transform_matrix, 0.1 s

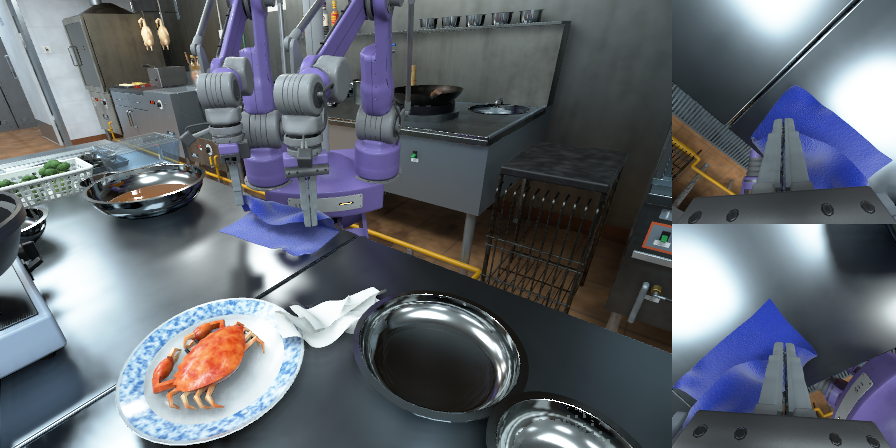R 259 -199 862, 0 0 -100, -99 -17 0, 2. L 389 -32 862, 0 0 -100, 13 -99 0, 2. Camera 1032 0 1181, -89 3 -46, 5 100 -5
right matrix: 0.171 -0.985 -0.003 0.259 -0.985 -0.171 0.002 -0.199 -0.002 0.002 -1.000 0.862; gripper: 0.002
left matrix: 0.991 0.132 0.002 0.389 0.132 -0.991 -0.003 -0.032 0.001 0.003 -1.000 0.862; gripper: 0.002

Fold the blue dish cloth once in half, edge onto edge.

right matrix: 0.171 -0.985 -0.002 0.273 -0.985 -0.171 0.000 -0.208 0.000 0.002 -1.000 0.840; gripper: 0.000
left matrix: 0.990 0.140 0.002 0.401 0.140 -0.990 -0.003 -0.039 0.001 0.003 -1.000 0.841; gripper: 0.000
